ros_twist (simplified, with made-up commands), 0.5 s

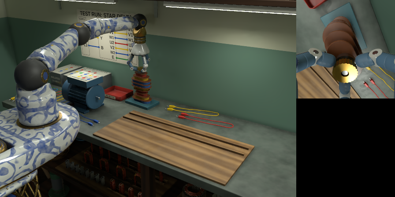R 690 16 184, 0 1 -100, 51 -86 -1, 33, tips 0 -25 132, 21 12 132, -22 11 132. Base. Camera -527 -944 693, 73 55 -39, 59 -80 -3

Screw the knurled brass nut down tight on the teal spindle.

twist: {linear: {x: -0.001, y: 0.000, z: 0.001}, angular: {x: 0.01, y: -0.01, z: 2.07}}
gripper: {position: 0.033}
thumb: {thumb_x: 0.000, thumb_y: 0.000, thumb_z: 0.000}
index: {index_x: 0.000, index_y: 0.000, index_z: 0.000}
middle: {middle_x: 0.000, middle_y: 0.000, middle_z: 0.000}
cmd_vel: {linear: {x: 0.000, y: 0.000}, angular: {z: 0.000}}
